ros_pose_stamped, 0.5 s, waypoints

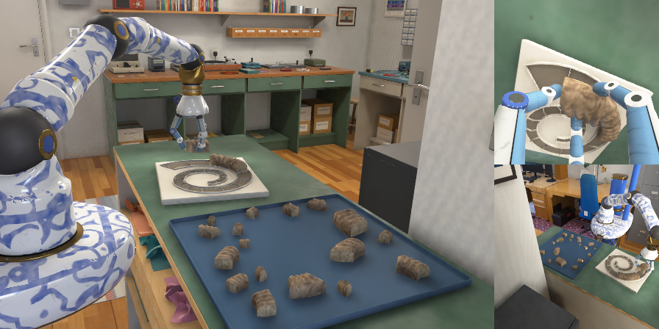R 474 470 77, 0 0 -100, 96 -30 0, 48, tips 0 -30 146, 30 16 146, -28 16 146. Base. Camera 104 -746 441, 39 87 -32, 91 -40 2
pose: {position: {x: 0.4740, y: 0.4699, z: 0.0770}, orientation: {x: 0.805, y: 0.593, z: 0.001, w: 0.000}}
gripper: {position: 0.0481}
thumb: {thumb_x: 0.0000, thumb_y: -0.0297, thumb_z: 0.1459}
index: {index_x: 0.0298, index_y: 0.0165, index_z: 0.1464}
middle: {middle_x: -0.0282, middle_y: 0.0160, middle_z: 0.1460}
base: {forward: 0.0000, left: 0.0000, turn_left: 0.000}

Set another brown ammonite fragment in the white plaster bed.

pose: {position: {x: 0.4753, y: 0.4710, z: 0.0431}, orientation: {x: 0.817, y: 0.577, z: 0.002, w: 0.002}}
gripper: {position: 0.0334}
thumb: {thumb_x: -0.0010, thumb_y: -0.0257, thumb_z: 0.1444}
index: {index_x: 0.0167, index_y: 0.0115, index_z: 0.1424}
middle: {middle_x: -0.0141, middle_y: 0.0119, middle_z: 0.1419}
base: {forward: 0.0000, left: -0.0002, turn_left: 0.000}
